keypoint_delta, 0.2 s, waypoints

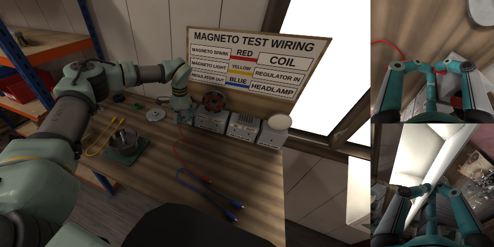R 623 184 51, 0 100 0, -40 0 -92, 0, tips 0 -11 146, 4 2 146, -5 2 145. L -19 463 534, 2 100 4, -60 -2 80, 8, tips 0 13 134, 9 -6 130, -8 -9 134. Base. Head 23 42. Camera 507, 0 67 75, 100 0 0

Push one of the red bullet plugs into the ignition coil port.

R500499501514501531487501469t500525483i469482470m531483471 L502500502509498507500499520t500489491i490506493m512511488 B500500500 E500500
